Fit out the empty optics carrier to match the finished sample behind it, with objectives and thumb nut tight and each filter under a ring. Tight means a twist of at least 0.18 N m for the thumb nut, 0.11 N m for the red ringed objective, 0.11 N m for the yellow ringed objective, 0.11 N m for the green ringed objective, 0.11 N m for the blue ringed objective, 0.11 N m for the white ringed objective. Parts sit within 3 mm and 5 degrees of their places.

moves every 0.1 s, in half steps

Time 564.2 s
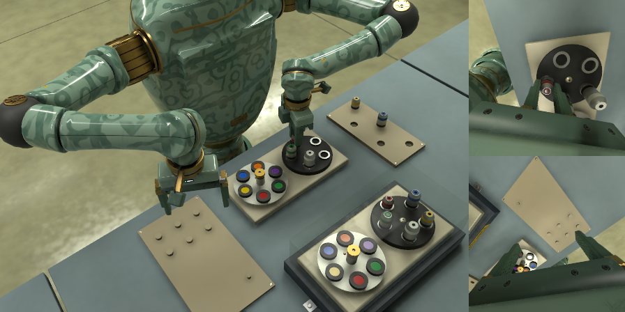C547 R466683385499600500401499487108e395625394 L527713461500600496527496404037e588648492

hold
hold
hold
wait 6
L499498502500488500500
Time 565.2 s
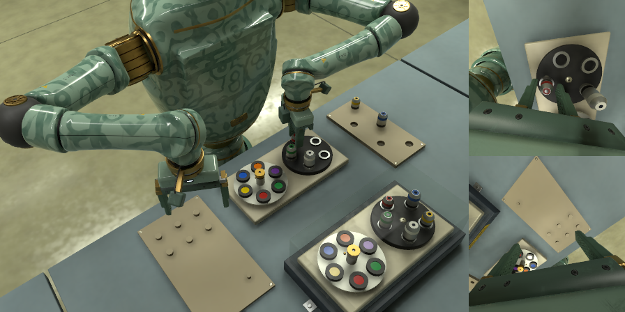C547 R466683385499600500401499487108e395625394 L527713461500600496529496404037e588648492

L499498502500464500500
L499500502500446500500
L499500502500440500500
L500498500500438500500
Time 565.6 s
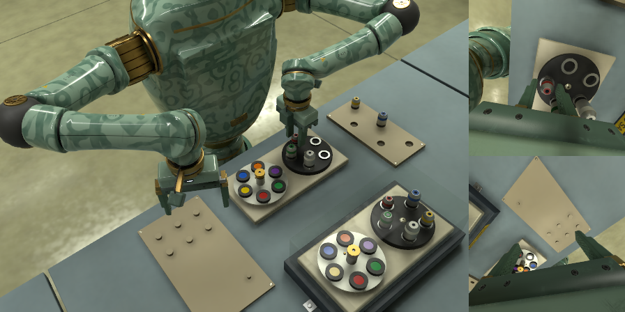C547 R466683385499600500401499487108e395625394 L526713462501600496564496423037e588646491

L502498501500438500500
L500500500500440500500
L500500500500440500500
L499500502500438500500
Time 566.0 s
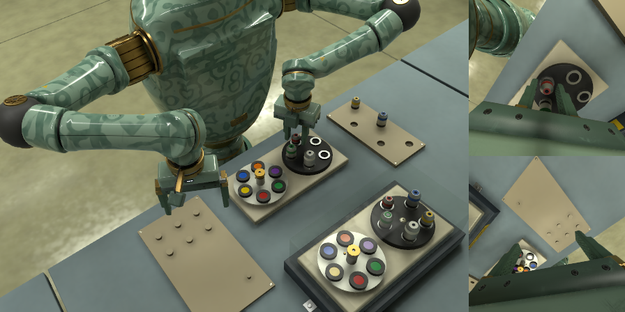C547 R466683385499600500401499487108e395625394 L525713462502600497591497460037e588643491

L499498502498438499500
L500498500498440499500
L500498500500440500500
L500498500500438500500
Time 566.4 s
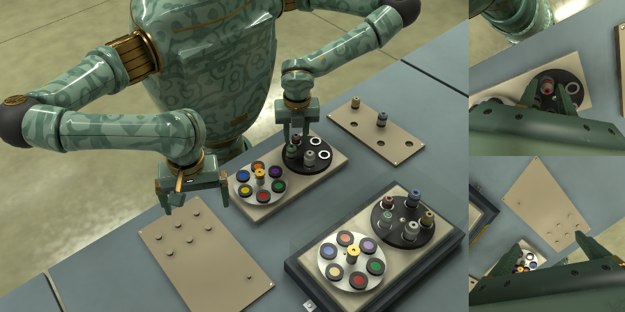C547 R466683385499600500401499487108e395625394 L524712462504600498600496505037e587639490

L499500502500438500500
L499500502500440500500
L499498502500440500500
L501498503499438502500
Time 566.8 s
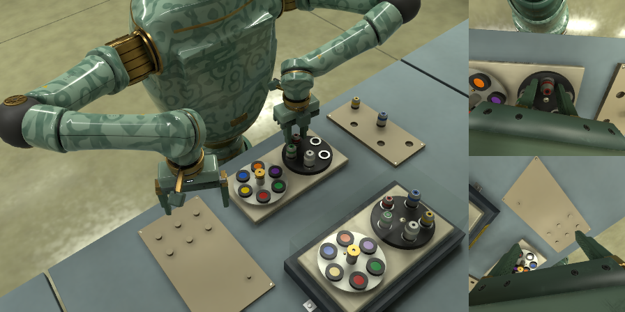C547 R466683385499600500401499487108e395625394 L523713462504600500587497549037e586636489

L502500501500438500500
L500500500500440500500
L500500500500440500500
L499498502500438500500
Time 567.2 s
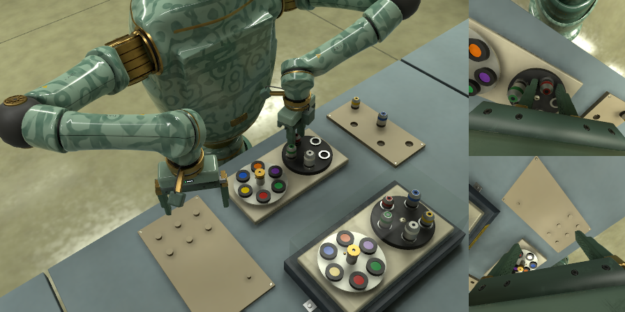C547 R466683385499600500401499487108e395625394 L522713461503600502555497583037e585633489

L499498502500438500500
L500500500500440500500
L500500500500440500500
L500498500500438500500
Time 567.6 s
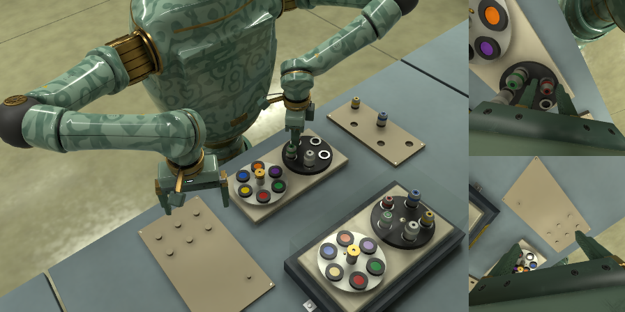C547 R466683385499600500401499487108e395625394 L522713459502600503512497599037e584630487

L500498500500440500500
L502498501500440500500
L499500502500450500500
L499500502500474500500
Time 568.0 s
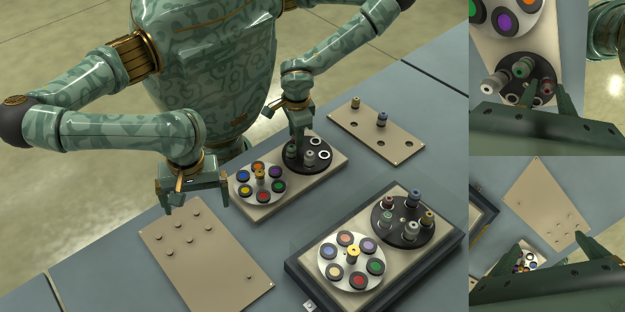C547 R466683385499600500401499487108e395625394 L522713458501600503473497596037e582627487

hold
hold
hold
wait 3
L500498500500500500493
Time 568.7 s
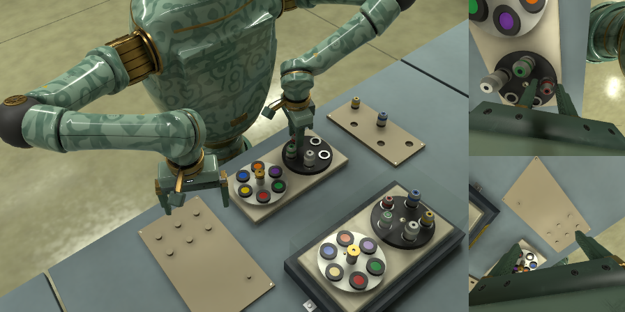C547 R466683385499600500401499487108e395625394 L522713458501600504472497596036e582626487

hold
L500500500500500500493
hold
L500500500500500500493
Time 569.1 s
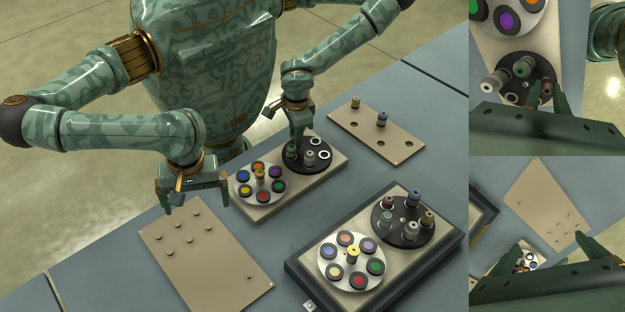C547 R466683385499600500401499487108e395625394 L522712458501600504472497596023e582626487

hold
hold
hold
hold
hold
hold
hold
hold
L499500502
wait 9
L500498500500516500500
L500498500500548500500
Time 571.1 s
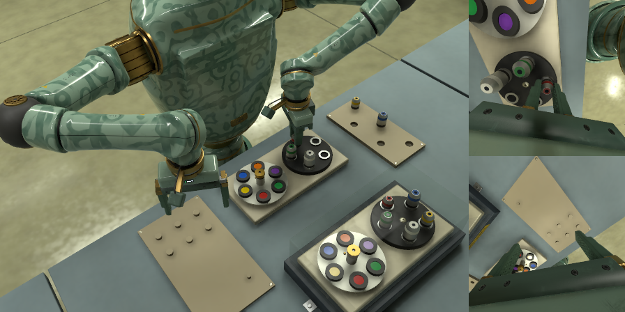C547 R466683385499600500401499487108e395625394 L522712458501600504477497597023e582627487

L500500500500570500500
L500500500500578500500
L500500500500578500500
L499498502500578500500
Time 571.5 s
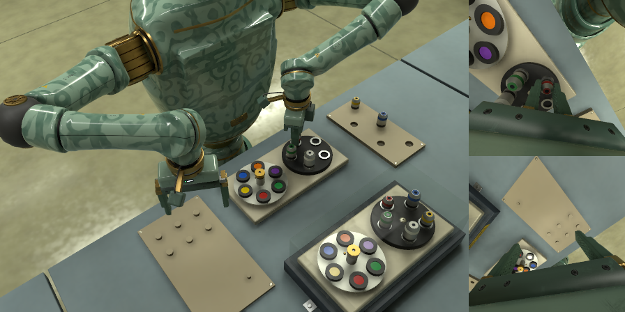C547 R466683385499600500401499487108e395625394 L522712460503600503532497595023e584630488

L499498502500578500500
L499498502500580500500
L499498502500580500500
L499498502500578500500
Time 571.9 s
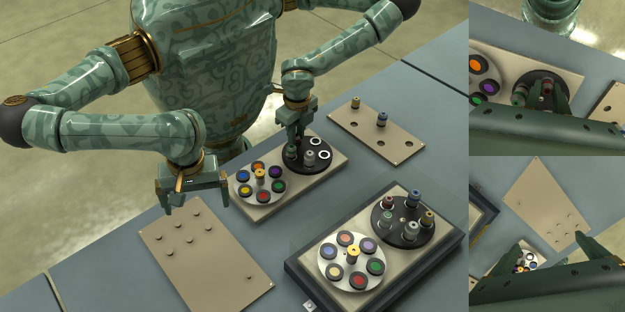C547 R466683385499600500401499487108e395625394 L523712461504600501580497560023e586634489

L499498502500578500500
L500498500500580500500
L499498502500580500500
L499498502500578500500
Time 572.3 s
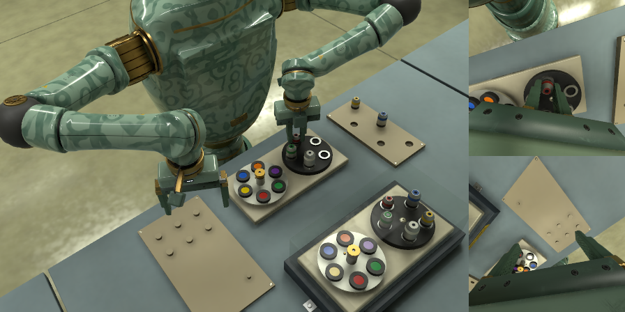C547 R466683385499600500401499487108e395625394 L524712462503600498600497505023e587639490

L499498502500578500500
L499498502500578500500
L499498502500580500500
L499498502500580500500
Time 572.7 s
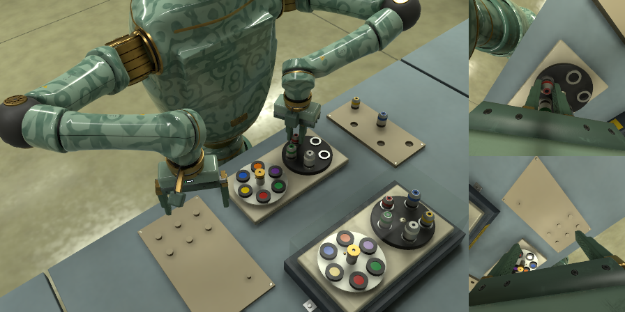C547 R466683385499600500401499487108e395625394 L525713462502600497585497448023e588642491

L499498502500578500500
L499498502500578500500
L499498502500580500500
L500498500500564500500
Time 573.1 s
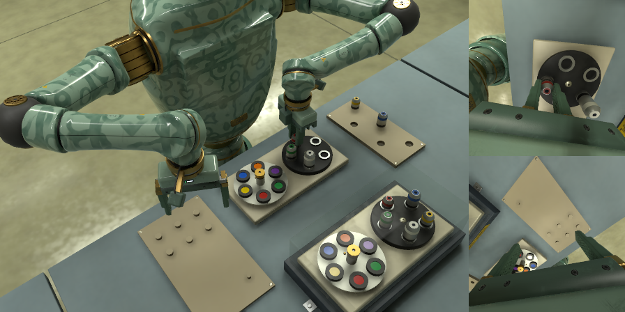C547 R466683385499600500401499487108e395625394 L527713461500600496541497409023e588646492

L500498500500532500500
hold
hold
L500500500500500500515
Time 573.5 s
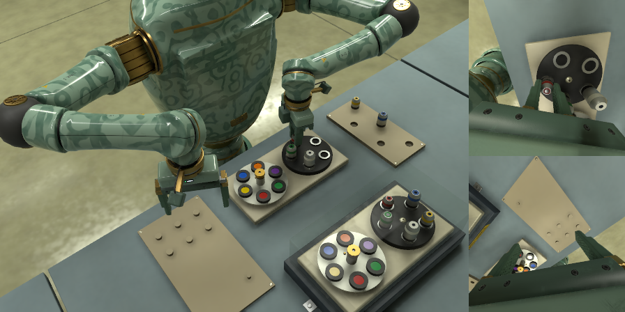C547 R466683385499600500401499487108e395625394 L527713461499600496528497404023e588647492

L500500500500500500513
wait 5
L499498502
hold
hold
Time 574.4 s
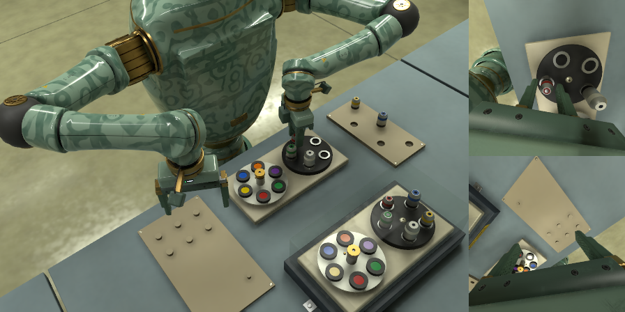C547 R466683385499600500401499487108e395625394 L527712461499600496528497404036e588647492

hold
L500500500500488500500
L500500500500464500500
L499500502500446500500
